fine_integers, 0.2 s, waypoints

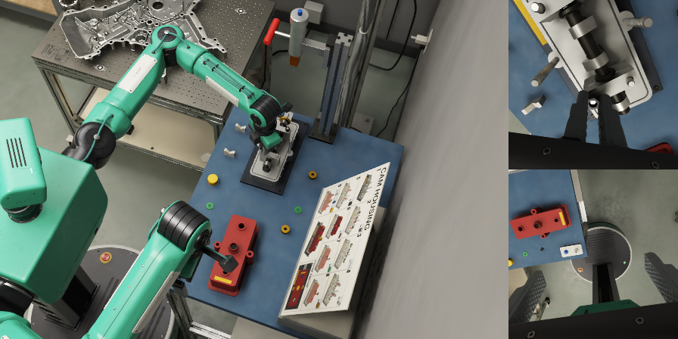R 501 -18 523, 0 0 -100, 0 -100 0, 110. L 468 532 112, 0 0 -100, 78 -62 0, 12. Base. Camera 747 -351 1672, -16 45 -88, 94 34 1
50109,-1776,52349,31397,1,-36,11000,46824,53160,11186,28287,13666,58,1200,0,0,0

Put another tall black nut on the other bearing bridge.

50080,-1774,52353,31396,0,-10,11000,46679,53049,11149,30789,6503,-50,0,-5,0,3
